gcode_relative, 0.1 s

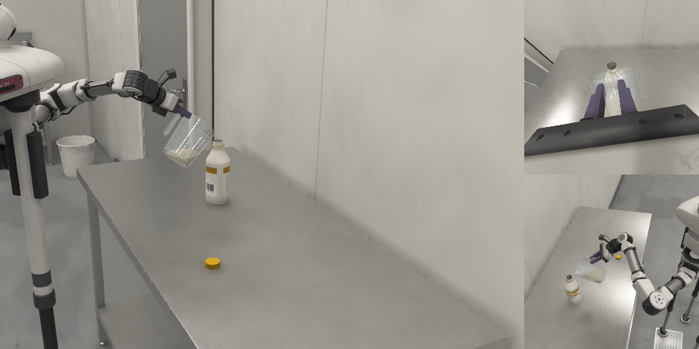R 679 -328 352, 74 -37 -57, -45 -90 0, 22. Camera -1137 -1161 899, 89 28 -35, 31 -95 3

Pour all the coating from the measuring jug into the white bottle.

G91 G1 X1.2 Y0.2 Z0.4 A0.0 B0.0 C0.0 S0.1
